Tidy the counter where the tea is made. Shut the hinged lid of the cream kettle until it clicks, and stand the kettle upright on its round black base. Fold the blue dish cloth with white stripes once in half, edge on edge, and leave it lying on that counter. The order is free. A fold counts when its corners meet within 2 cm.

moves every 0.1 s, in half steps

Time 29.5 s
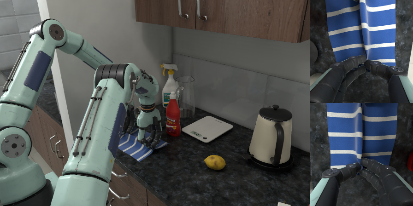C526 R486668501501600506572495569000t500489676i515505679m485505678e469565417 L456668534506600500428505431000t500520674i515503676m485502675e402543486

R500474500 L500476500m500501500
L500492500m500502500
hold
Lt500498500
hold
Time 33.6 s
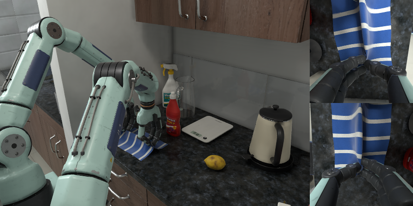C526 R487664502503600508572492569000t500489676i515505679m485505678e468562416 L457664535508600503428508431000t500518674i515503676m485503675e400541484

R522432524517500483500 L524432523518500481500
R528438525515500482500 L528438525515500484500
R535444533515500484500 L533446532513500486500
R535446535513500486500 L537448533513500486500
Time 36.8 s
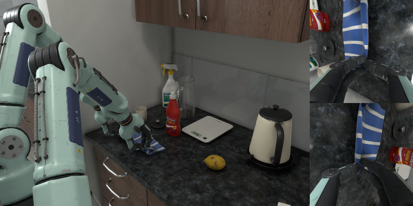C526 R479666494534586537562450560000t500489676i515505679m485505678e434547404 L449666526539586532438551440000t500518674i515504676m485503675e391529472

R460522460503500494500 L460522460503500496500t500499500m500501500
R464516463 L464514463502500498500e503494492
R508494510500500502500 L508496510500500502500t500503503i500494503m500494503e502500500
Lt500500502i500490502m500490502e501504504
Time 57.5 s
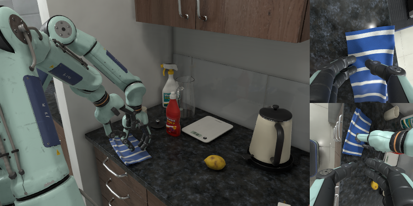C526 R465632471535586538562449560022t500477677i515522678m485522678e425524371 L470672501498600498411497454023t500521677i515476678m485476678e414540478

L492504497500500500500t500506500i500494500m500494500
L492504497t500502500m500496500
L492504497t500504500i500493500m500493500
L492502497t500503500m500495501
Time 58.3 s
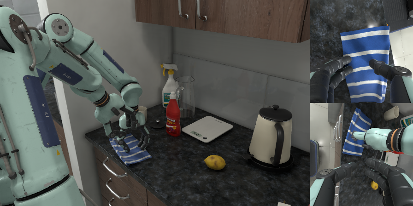C526 R465632471535586538562449560022t500477677i515522678m485522678e425524371 L467672500499600499411498454045t500532677i515464678m485464678e412538478

L492504497t500506500i500499500m500493500
L490502496t500508500i500496500m500490500
L492502497t500510500i500491500m500487500
L494504497500500500500t500511500i500487500m500485500
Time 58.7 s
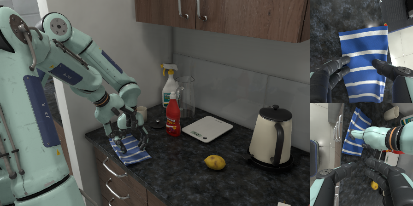C526 R465632471535586538562449560022t500477677i515522678m485522678e425524371 L466672499499600499411498454060t500541677i515460678m485455677e411538477

Lt500511500i500484500m500484500
Lt500510500i500483500m500485500
Li500486500
hold
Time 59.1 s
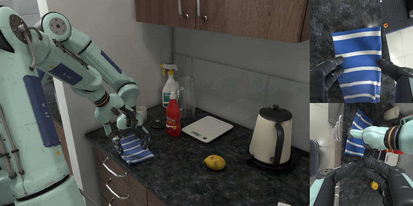C526 R465632471535586538562449560022t500477677i515522678m485522678e425524371 L465672499499600499411499454089t500553677i515443678m485439677e410537477

L500502498t500498500i500498500
Lt500492500i500508501m500507501
Lt500484498i500516500m500515500
L500496500t500479497i500521499m500520500
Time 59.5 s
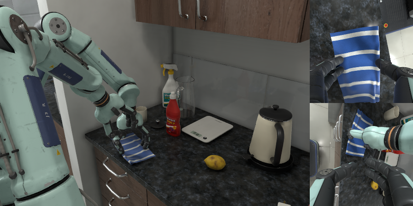C526 R465632471535586538562449560022t500477677i515522678m485522678e425524371 L466672499499600499411499454078t500545676i515446678m485443678e410537477

L500480500i500517499m500516500
L502464502t500493499i500509500m500509500
L501452506t500506501i500498500m500499500
L500446514t500509502i500498501m500501500
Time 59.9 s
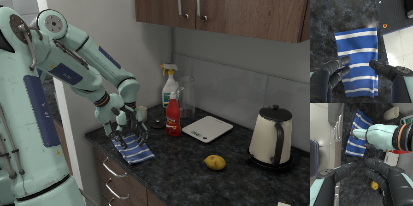C526 R465632471535586538562449560022t500477677i515522678m485522678e425524371 L465666500499600499411499454051t500533674i515461677m485458678e408534475

L499436526t500514502i500494501m500497500
L498430534t500507502i500499501m500501501
L497428538t500507501i500496500m500498500
L499428538t500503500i500498500m500499500
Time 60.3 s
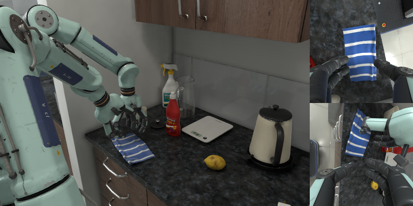C526 R465632471535586538562449560022t500477677i515522678m485522678e425524371 L465652506499600499411499454065t500545677i515457678m485456678e402531472

L499428540t500505500i500495500m500495500
L498438532t500507500i500492500m500492500
L499466518t500510500i500490500m500490500
Lt500511500i500489500m500489500
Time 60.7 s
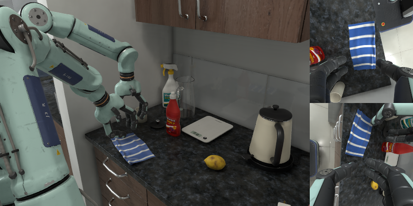C526 R465632471535586538562448560022t500477677i515522678m485522678e425524371 L465639513499600499411499454081t500553677i515449678m485449678e399529471

Lt500511500i500489500m500489500
Lt500508500i500492500m500492500
hold
hold
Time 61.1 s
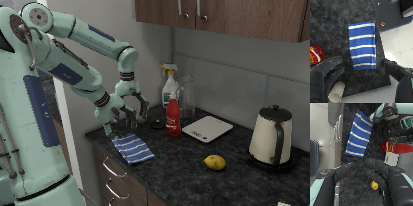C526 R465632471535586538562449560022t500477677i515522678m485522678e425524371 L465640513499600499411498454102t500563677i515439678m485438678e399529471

hold
hold
hold
hold
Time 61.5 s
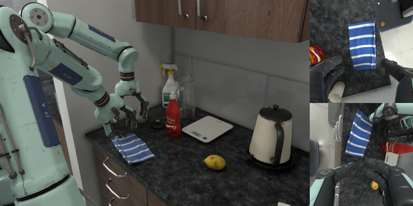C526 R465632471535586538562449560022t500477677i515522678m485522678e425524371 L465640513499600499411498454103t500564677i515438678m485438678e399529471

Li500499500
hold
hold
hold
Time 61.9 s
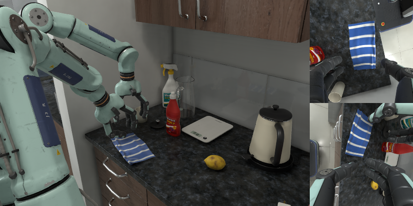C526 R465632471535586538562449560022t500477677i515522678m485522678e425524371 L465640513499600499411498454103t500564677i515438678m485438678e399529471

done
